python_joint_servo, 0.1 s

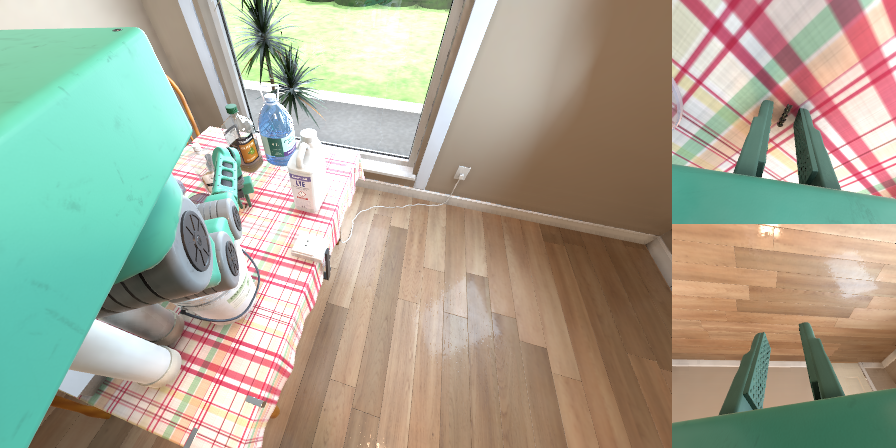R joints 3 -27 69 90 105 165 102, 427 -259 298, 26 -1 -97, 0 100 -1, 33. L joints 102 25 30 28 150 99 -29, -124 812 -2, 0 0 -100, 97 23 0, 24. Torso joints 386. Base. Head 86 52. Camera 205 75 773, 5 62 -78, 100 -7 0
right.servo_j([0.059, -0.463, 1.212, 1.578, 1.839, 2.879, 1.778])
right.gripper.move(0.033)
left.servo_j([1.783, 0.431, 0.521, 0.483, 2.614, 1.724, -0.511])
left.gripper.move(0.024)
torso.move(0.386)
base.move(0.000, 0.000, 0.000)
head.move(1.498, 0.900)

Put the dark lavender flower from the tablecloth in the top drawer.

right.servo_j([0.060, -0.464, 1.215, 1.575, 1.837, 2.880, 1.776])
left.servo_j([1.782, 0.436, 0.511, 0.479, 2.618, 1.714, -0.505])
left.gripper.move(0.007)
head.move(1.496, 0.900)
